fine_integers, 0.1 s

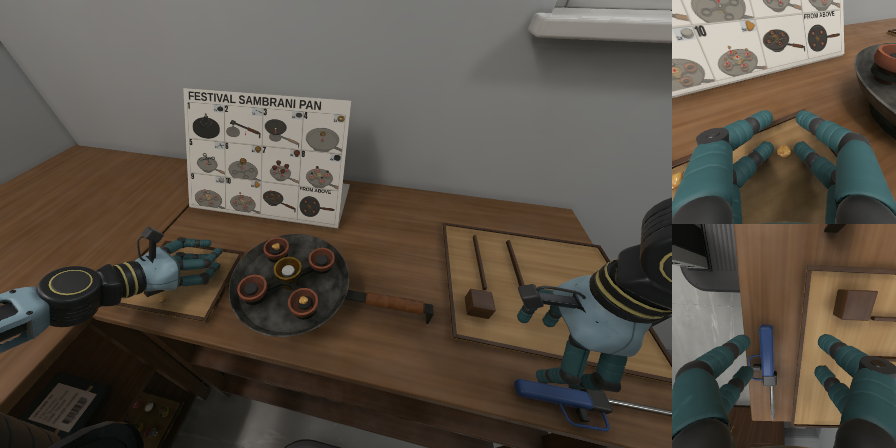R 334 -247 105, 0 0 -100, 100 4 0, 66, tips 19 -41 132, 19 41 131, -19 41 131, -19 -41 131. L 425 362 36, 81 -38 -46, -42 -91 0, 22, tips 19 19 131, 19 -19 131, -19 -19 131, -19 19 131. Base. Head 12 45. Camera 131 17 491, 69 15 -71, 21 -98 0
33370,-24663,10502,21712,22668,40,6555,1861,-4065,13151,1857,4110,13072,-1857,4114,13117,-1857,-4146,13110,42493,36177,3573,24459,-5460,14933,2170,1860,1915,13102,1857,-1875,13117,-1857,-1879,13098,-1857,1880,13104,0,0,0,2101,7838

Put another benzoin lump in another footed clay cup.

33372,-24659,10502,21713,22668,40,6579,1861,-4078,13152,1857,4133,13073,-1857,4188,13112,-1857,-4215,13103,42489,36180,3561,24461,-5456,14928,2184,1860,1956,13099,1857,-1859,13111,-1857,-1891,13093,-1857,1867,13096,-5,5,2,2104,7838
